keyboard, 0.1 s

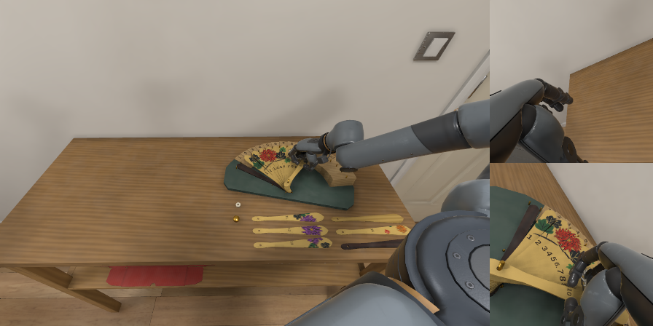R 202 557 527, 0 100 0, -62 0 79, 6, tips 17 30 107, 25 60 108, 6 44 68, -13 41 60. L -487 267 206, 0 100 0, 42 0 -91, 96, tips 17 13 122, 29 -106 123, 6 -107 125, -18 -107 121. Base. Head -25 46. Camera 612, 0 72 70, 100 0 0

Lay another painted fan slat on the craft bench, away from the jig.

R> r1 x2
